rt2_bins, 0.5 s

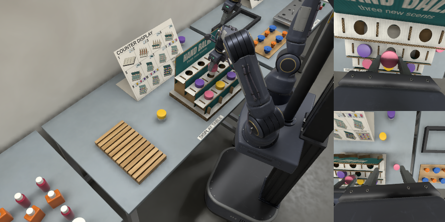R 435 -335 327, 19 -3 -98, -15 -99 0, 61. L 393 -97 199, 20 -5 -98, -26 -97 -1, 48. Base. Camera 97 983 1183, 29 -56 -78, -89 -46 0

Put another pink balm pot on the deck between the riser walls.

0 128 128 128 128 128 128 114 131 124 123 128 128 128 168 128 128 128
